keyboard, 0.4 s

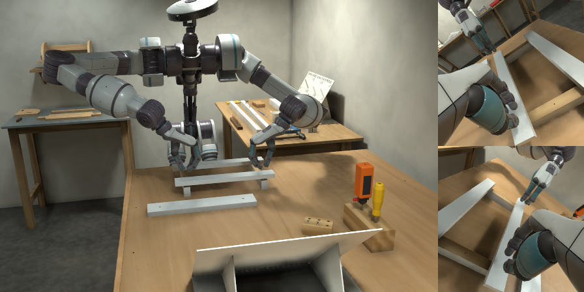R -148 582 1528, 0 100 0, 99 0 12, 8, tips 21 44 153, 30 72 155, 6 72 155. L 155 596 1575, 0 100 0, 99 0 16, 9, tips 21 -43 154, 30 -72 155, 6 -72 155. Base. Camera 1496, -1 31 95, 100 3 0

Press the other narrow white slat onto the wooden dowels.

R> a2 f18 q2 x1 L> f7
